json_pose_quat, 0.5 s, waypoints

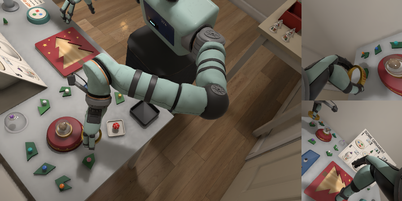R 459 -111 198, 0 0 -100, 100 0 0, 81, tips 13 -10 103, 18 89 104, 3 90 105. L 647 240 113, 1 0 -100, -68 -74 -1, 51, tips 13 -8 104, 17 -71 105, 3 -71 105. Base. Camera 754 443 725, -45 -26 -85, -74 64 20
{"right": {"position": [0.459, -0.111, 0.198], "rotation": [0.001, -0.707, -0.707, 0.001], "gripper": 0.081, "thumb": [0.013, -0.010, 0.103], "index": [0.018, 0.089, 0.104], "middle": [0.003, 0.090, 0.105]}, "left": {"position": [0.647, 0.240, 0.113], "rotation": [0.002, -0.932, 0.364, -0.002], "gripper": 0.051, "thumb": [0.013, -0.008, 0.104], "index": [0.017, -0.071, 0.105], "middle": [0.003, -0.071, 0.105]}, "base": [0.000, 0.000, 0.000]}

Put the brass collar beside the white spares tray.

{"right": {"rotation": [0.000, -0.707, -0.707, 0.001]}, "left": {"position": [0.623, 0.285, 0.083], "rotation": [-0.001, -0.878, 0.480, -0.001], "gripper": 0.036, "thumb": [0.014, -0.029, 0.102], "index": [0.017, -0.056, 0.103], "middle": [0.004, -0.066, 0.105]}}
